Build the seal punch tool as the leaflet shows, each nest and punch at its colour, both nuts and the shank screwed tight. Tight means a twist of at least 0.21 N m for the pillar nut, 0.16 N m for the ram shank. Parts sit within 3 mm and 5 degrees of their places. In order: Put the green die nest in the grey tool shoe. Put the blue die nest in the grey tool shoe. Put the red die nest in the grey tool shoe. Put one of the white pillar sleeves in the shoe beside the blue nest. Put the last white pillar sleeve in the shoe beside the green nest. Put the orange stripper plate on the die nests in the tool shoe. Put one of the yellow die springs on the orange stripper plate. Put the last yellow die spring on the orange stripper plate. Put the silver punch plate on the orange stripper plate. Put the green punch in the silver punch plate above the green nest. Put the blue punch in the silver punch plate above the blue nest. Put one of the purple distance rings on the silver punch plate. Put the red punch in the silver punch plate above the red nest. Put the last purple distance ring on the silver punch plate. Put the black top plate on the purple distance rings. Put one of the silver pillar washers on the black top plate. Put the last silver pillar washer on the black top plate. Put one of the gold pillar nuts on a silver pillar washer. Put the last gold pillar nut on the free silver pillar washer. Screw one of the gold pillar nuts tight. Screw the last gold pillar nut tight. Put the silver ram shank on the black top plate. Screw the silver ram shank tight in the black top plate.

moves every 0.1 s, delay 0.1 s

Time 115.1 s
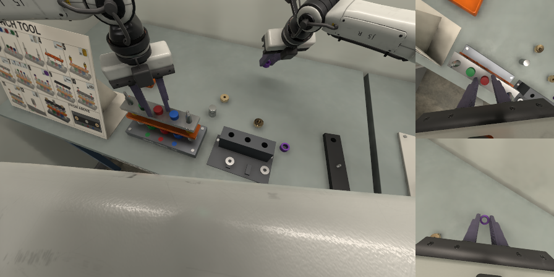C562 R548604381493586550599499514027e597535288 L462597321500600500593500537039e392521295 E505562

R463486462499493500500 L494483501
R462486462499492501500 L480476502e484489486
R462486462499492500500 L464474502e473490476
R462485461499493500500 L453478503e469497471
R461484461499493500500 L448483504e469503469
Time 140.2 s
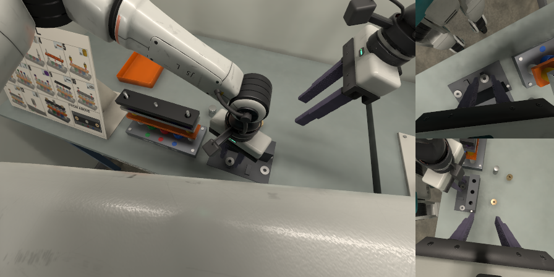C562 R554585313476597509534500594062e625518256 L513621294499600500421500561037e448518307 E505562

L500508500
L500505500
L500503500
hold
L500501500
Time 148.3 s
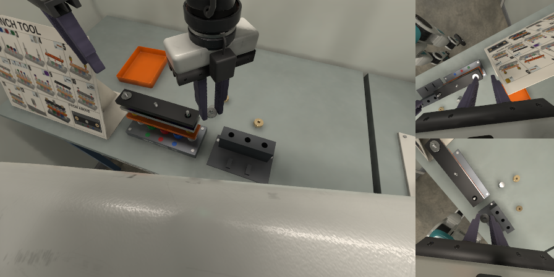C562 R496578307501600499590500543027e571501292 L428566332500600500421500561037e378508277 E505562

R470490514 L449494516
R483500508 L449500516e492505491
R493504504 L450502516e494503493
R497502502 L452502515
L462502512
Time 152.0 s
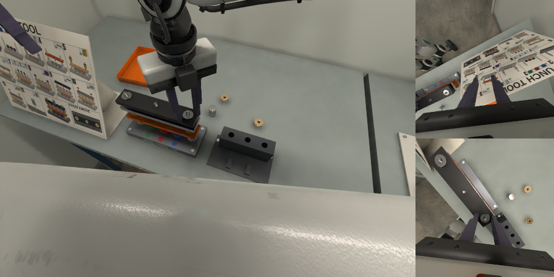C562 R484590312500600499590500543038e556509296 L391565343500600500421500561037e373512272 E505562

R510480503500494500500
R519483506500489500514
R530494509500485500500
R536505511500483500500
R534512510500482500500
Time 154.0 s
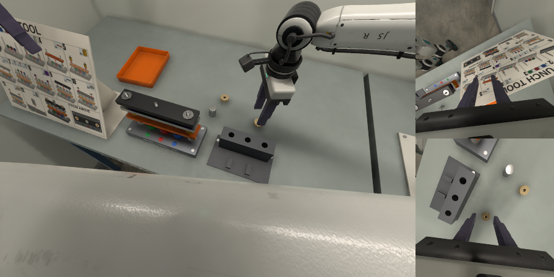C562 R539613329500600500497500600052e598526288 L391565343500600500421500561037e373512272 E505562

R502511500
R501504500
hold
R500500500
hold
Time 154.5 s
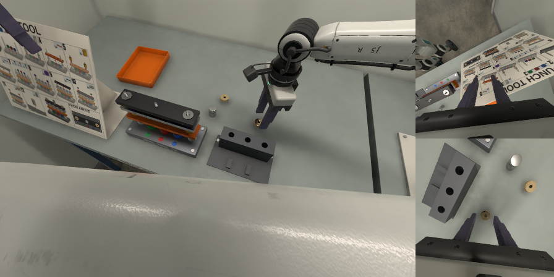C562 R541619329501600500495500600052e599529287 L391565343500600500421500561037e373512272 E505562

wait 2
R499504501
R498508502500500501500
R498512501
R500513501
R500511500
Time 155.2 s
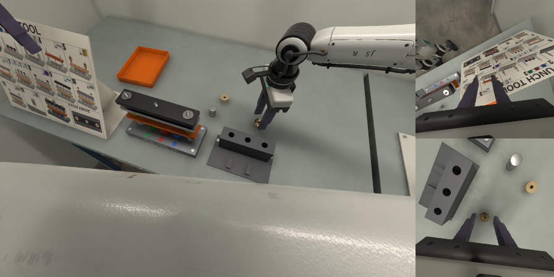C562 R540622330500600500495500600052e598530288 L391565343500600500421500561037e373512272 E505562

R500507500
R500503500
R500501500
R500500500500500500469
R500500500
hold
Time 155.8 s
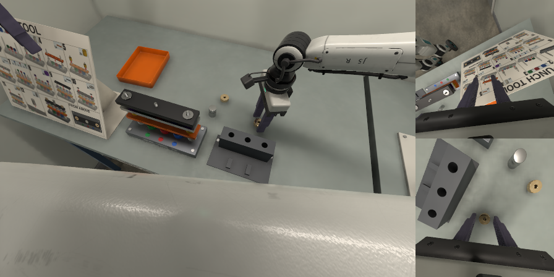C562 R541625330500600500495500600052e598532288 L391565343500600500421500561037e373512272 E505562

hold
hold
hold
hold
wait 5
R500492500e500492500
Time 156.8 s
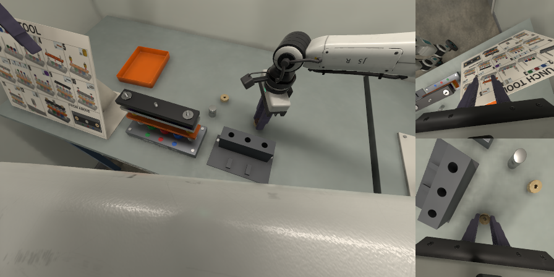C562 R541625330500600500495500600031e598532288 L391565343500600500421500561037e373512272 E505562

R499482500
R494469498
R488461496500499500500
R485466496500494500500
R483475495500488500500
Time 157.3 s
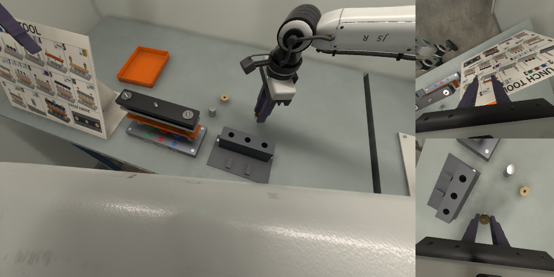C562 R537611329500600500494500600031e598525288 L391565343500600500421500561037e373512272 E505562

R483482495499484500500
R482485495499483500500
R479485494500483500500
R476484493500483500500
R475484492500483500500
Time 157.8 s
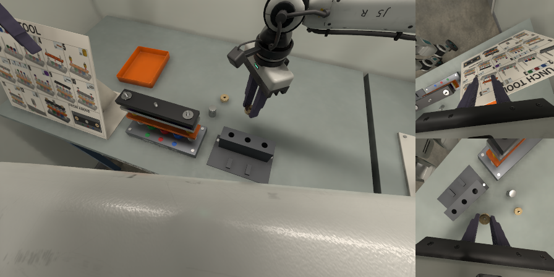C562 R526601326500600500464500593031e592521290 L391565343500600500421500561037e373512272 E505562

R474483493500483500500
R474483492500483500500
R474484492500483500500
R475485493500483500500
R475485493500483501500e482491504
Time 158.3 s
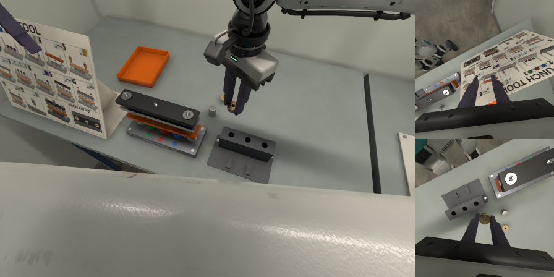C562 R512592321500600500436500576031e583517294 L391565343500600500421500561037e373512272 E505562

R477486494500483501500
R478487494500483500500
R475486493500483500500
R472485492500483500500
R471485491500482500500
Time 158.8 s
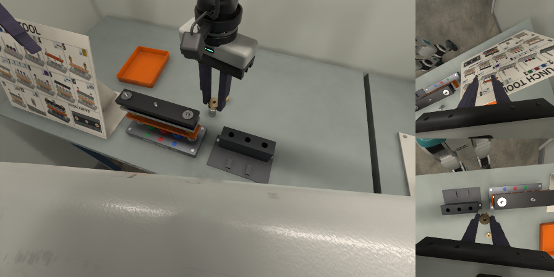C562 R499584317500600500414500551031e572513296 L391564343500600500421500561037e373512272 E505562

R472488491500483500500
R476491493500484501500
R482495495500485501500
R487500496500490500500
R491504497500496500500
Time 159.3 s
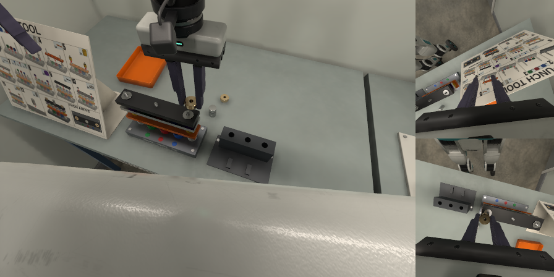C562 R486579313500600500403500523031e560512297 L391564343500600500421500561037e373512272 E505562

R494504499
R497502500
R499501500
hold
hold
hold
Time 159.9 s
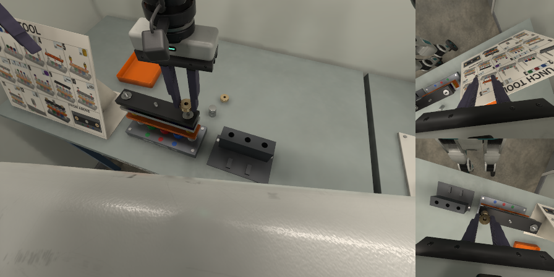C562 R484581313500600500402500522031e557513297 L391564343500600500421500561037e373512272 E505562

hold
R500503499
R500507499501500499500
R500509499
R500508500
R500507501
R500507500
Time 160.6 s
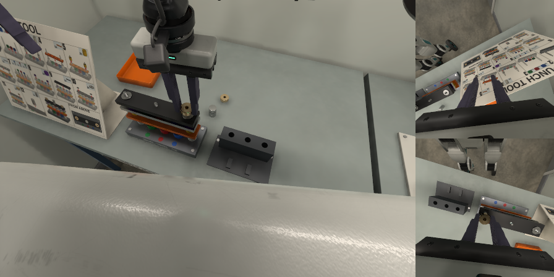C562 R484584313501600501402500522031e557514298 L391564343500600500421500561037e373512272 E505562

hold
R500501499
hold
hold
R500500500
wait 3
R500500500500500500515 L503491500
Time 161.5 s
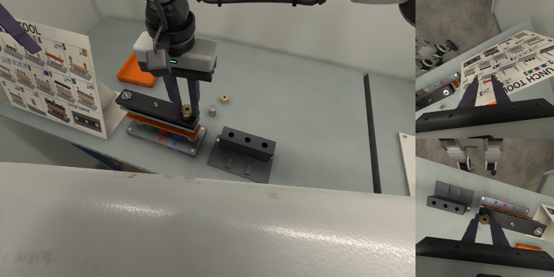C562 R484586313500600501402500522031e557515298 L391564343500600500421500561037e373512272 E505562

L508484501500499500500
L523482503500494500500
L538484504500489500514
L548488505500486500500
L553492506500485500500
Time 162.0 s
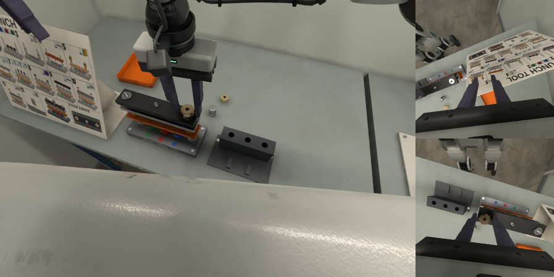C562 R484586313500600501402500522046e557515298 L403557345500600500414500552037e377508275 E505562

L554496506500485500500e523486519
R500499500 L554498506500485500500e525486518
R502492500 L554502506500486499500e526490519
R506485501 L554507505500487499500
R522485505 L551514505500486499500
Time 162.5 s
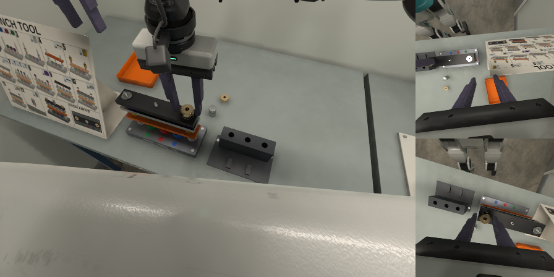C562 R484584313500600501402500522046e557514298 L433556348500600500404500526051e390501286 E505562

R540489509 L548521505500486499500
R550494511 L546527506500487500500
R552499512 L544531505501487500500
R553502512 L543533505501487499500
R553502511 L543534505500488499500
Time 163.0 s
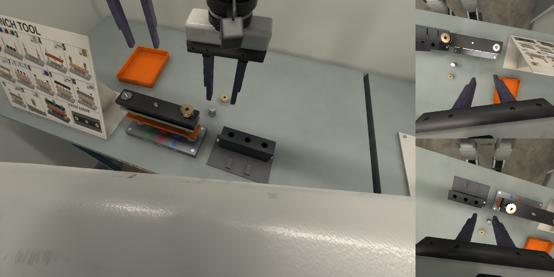C562 R508580318500600501402500522046e576513295 L458570351499600500400499501051e405503296 E505562

R553501511 L543534505500489500500e533509515
R553501512 L543534505501489500500
R553501512 L543533505501488499500
R552501512e531502480 L542533505501488499500
R552501512 L542533505501488500500
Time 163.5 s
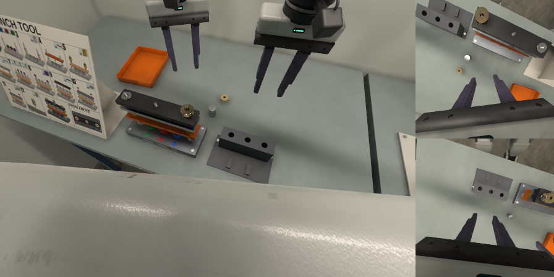C562 R537581325500600501402500522046e599516286 L482588354500600499402500478051e424509305 E505562

R549501511 L543533504501488500500
R538501508 L543534504500488499500
R524501506 L541534505500487499500
R511500503 L537534505501489500500
R504500501 L531533504501492500500
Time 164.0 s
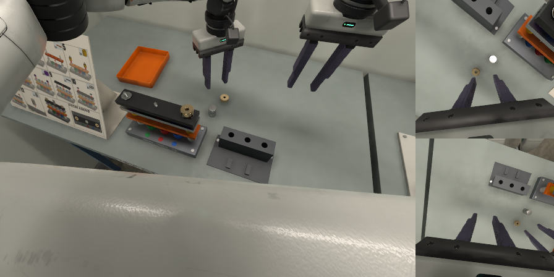C562 R557581330500600501402500522046e610518277 L505607356500600499410500455051e448523308 E505562

L520528502501496500500
L508521502
L502511502
L501504501
hold
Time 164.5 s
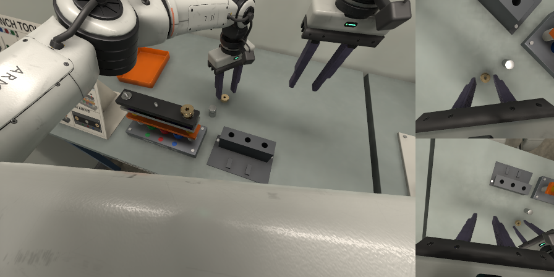C562 R558581330500600501402500522046e611518277 L513618357500600500413500451051e462534305 E505562

hold
hold
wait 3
L499499500
hold
hold
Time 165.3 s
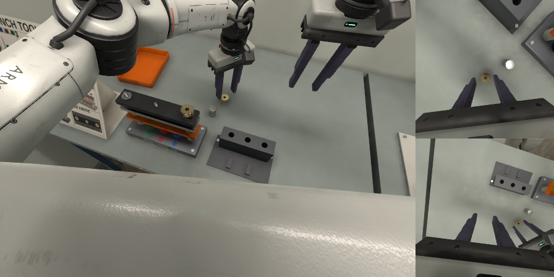C562 R558581330500600501402500522046e611518277 L513618357500600500413500451051e461534305 E505562

hold
L500505500
L499509499
L499512500
L498513501
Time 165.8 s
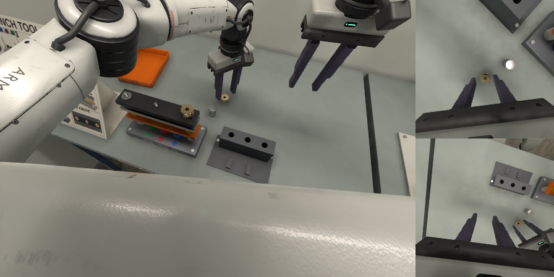C562 R558581330500600501402500522046e610518277 L513620357500600500413500451051e461535305 E505562

L499512500
L500508500
hold
L500501500
L500500500500499499469
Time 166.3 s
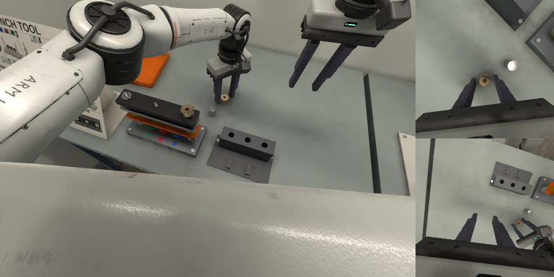C562 R558581330500600501402500522046e611518277 L512625357500600500413500451051e462538305 E505562

hold
L500500500500500500500
hold
hold
hold
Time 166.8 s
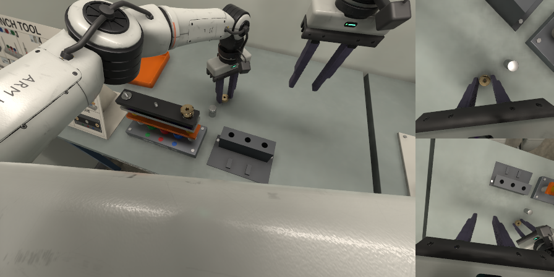C562 R558581330500600501402500522046e610518277 L512625357500600500413500451031e462538305 E505562

hold
hold
R497492499 L500492500
R492485498499499500500 L499481499
R482485496500495500500 L492468497
R474490494500491500506 L485460495500499500500
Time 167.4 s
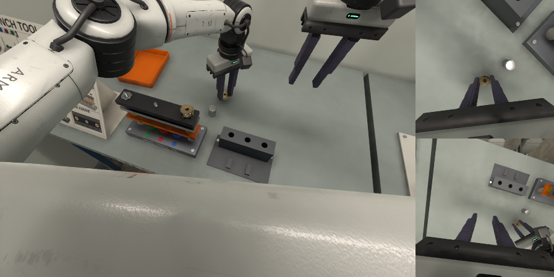C562 R555577329500600500402500520046e609517277 L512620357500600500413500451031e460535306 E505562

R472495494500486500500 L481465493499494500500
R472498494500483500500e486495510 L479475491499488500500
R468500493499482500500e483495512 L476481490499485500500e469475501
R462500491499481500500e479497515 L471482489499483500500
R459500491500481501500e477498515 L466483487499482500500
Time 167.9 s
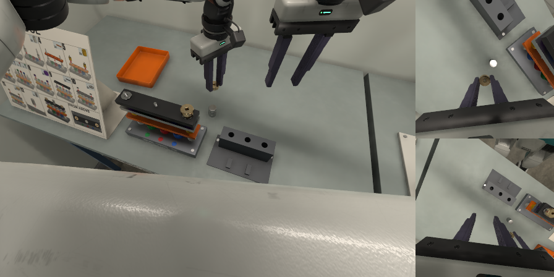C562 R538575325501600500400501491052e601514283 L500604352501600500424501435031e443520308 E505562

R459501491500482501500 L463483485499482500500
R460500491500482500500 L462481485500482501500
R460500491500482500500 L462481485499483501500
R460500491500481501500 L462482485499483500500
R460501491500481501500 L462482485499482500500
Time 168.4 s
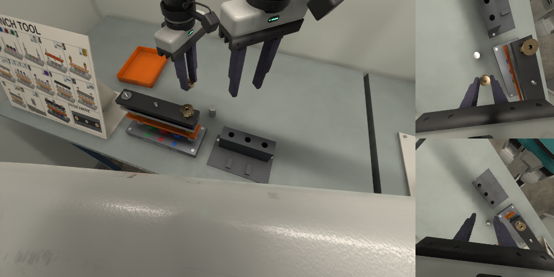C562 R516575320501600500410500457052e587513291 L480594344501600501450501414031e422507304 E505562

R459501491500482500500 L464483486499482501500
R460500491500482500500 L466484487499482501500
R465500492500482500500 L468485488499483501500
R470501494500482501500 L468486488499484500500
R473502494500484501500 L464485486500484500500
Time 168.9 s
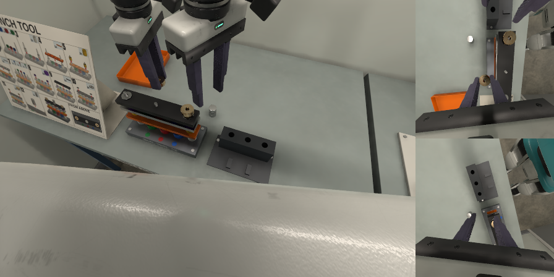C562 R495575315501600500431500428052e569514297 L461585337501600500481500402031e404500295 E505562

R474504494500487501500e477499502 L460485484500484501500
R479508495500493500500 L464488486499484501500
R486510497500498500500 L472493489499484501500
R493507499 L482499493499490501500e488497487
R498503500 L488503495e493500493
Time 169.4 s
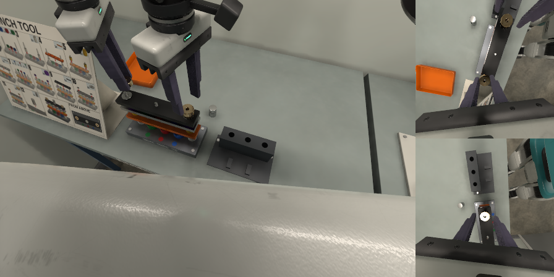C562 R484579313501600499443500418052e558515298 L443580329500600500511500401031e388498282 E505562

L494503497500499500500e495502496
R500500500 L497502499
hold
L500500500
hold
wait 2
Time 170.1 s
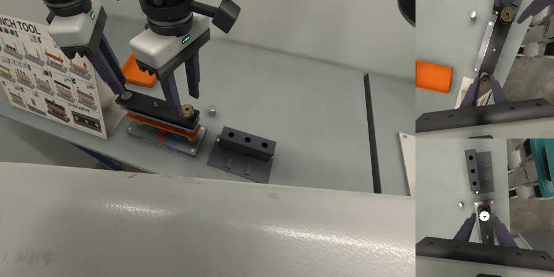C562 R484579313500600499443500418052e557515298 L441581328500600500513500401031e385498280 E505562

R500504500 L500503500
R500509500 L499507500e498507503
R500512500501500500500 L499509500e497511504
R500513501 L500508500e497509503
R500511500 L500507500
R500508500 L500506500
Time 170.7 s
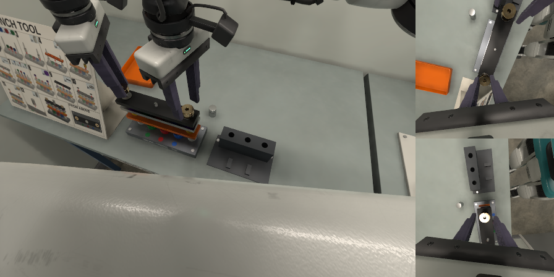C562 R484584313500600500443501418052e557517298 L440585328500600500513500401031e384502281 E505562

R500504500 L500504500
hold
hold
R500500500500500501469
hold
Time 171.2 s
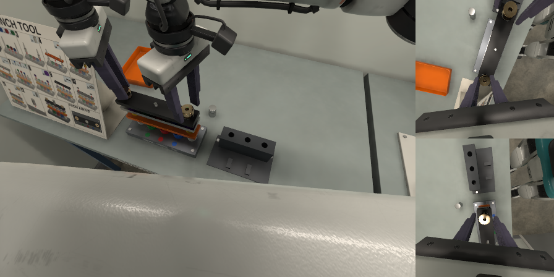C562 R484586313500600500443500418052e557518299 L441586328500600500513500401031e384503281 E505562

R500500500500500500500
hold
hold
hold
hold
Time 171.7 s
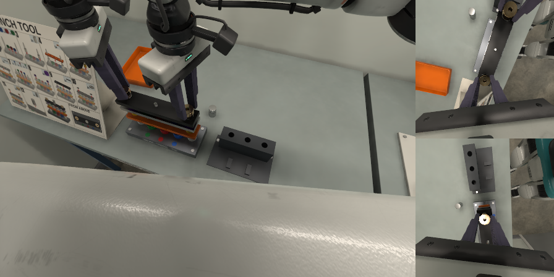C562 R484586313500600500443500418031e558518299 L441586328500600500513500401031e384503281 E505562

hold
R499500500500522500500
R499500500500543500500
R499500500500551500500
R500500500500552500500
R500500500500552500500
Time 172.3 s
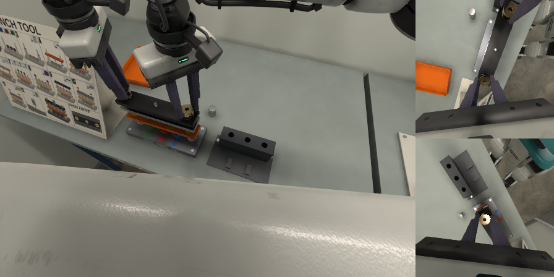C562 R484586313500600500410500457031e557517299 L440586328500600500513500401031e384503281 E505562

R500500500500551500500
R500500500500551500500
R500500500500552500500e498490498
R500500500500552500500
R500500500500552500500
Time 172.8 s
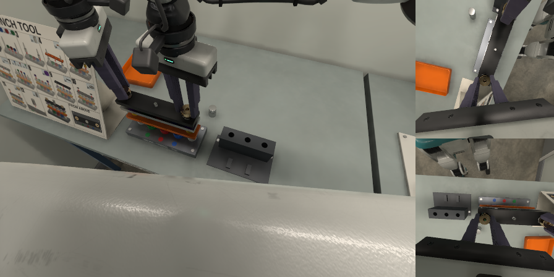C562 R484586313500600500414500552031e557514298 L441586328500600500513500401031e384503281 E505562

R500500500500552500500
R500500500500552500500 L499500500500504500500
R500500500500552499500 L499500500500523500500
R500500500500552499500e497488496 L499501500500539500500
R500500500500551500500 L499500500500529500500
